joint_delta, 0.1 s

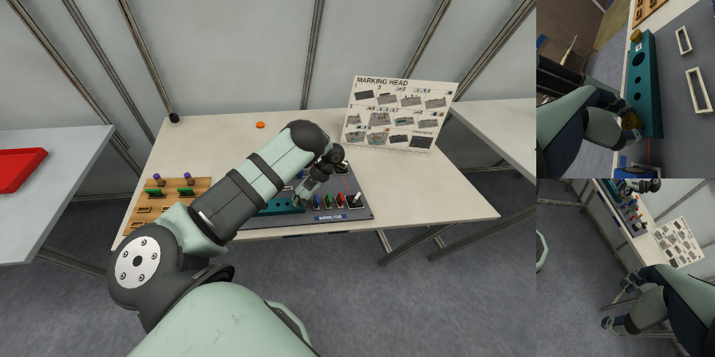R joints 149 36 -67 97 -69 -42 -80, 322 -484 183, 0 0 -100, 57 82 0, 51, tips 12 8 104, 20 71 105, 5 71 105, -8 34 56. L joints 104 -8 -21 60 -66 -74 -133, 468 198 59, -1 0 -100, 99 -15 -1, 21, tips 13 -22 104, 20 -54 105, 5 -56 106, -8 -36 46. Torso joints 777. Base. Head 40 52. Camera 113 47 654, 47 40 -78, 64 -76 0

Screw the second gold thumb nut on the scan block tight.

R500502501498500499500501t500499500i500500500m500500500r500500500 L500501502499502499503486t500494499i499502499m500503499r500500500 B500500500
